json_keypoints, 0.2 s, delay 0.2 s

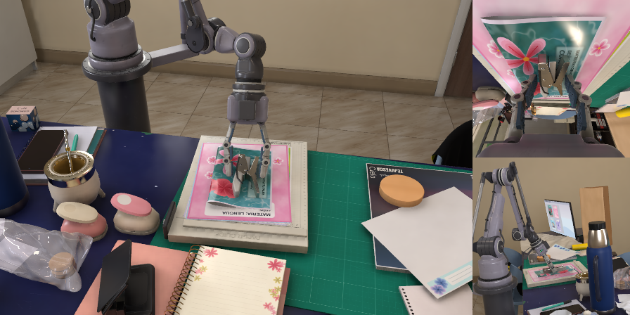R 440 85 50, 34 -26 -90, 62 79 0, 53. Camera 1031 -323 602, -68 44 -59, 55 84 -1
{"arm": {"points": [399.4, 117.1, 158.5, 417.5, 56.6, 50.0, 463.0, 114.3, 50.3]}}

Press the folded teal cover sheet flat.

{"arm": {"points": [399.4, 116.8, 194.3, 417.3, 56.3, 85.7, 462.8, 114.1, 86.0]}}
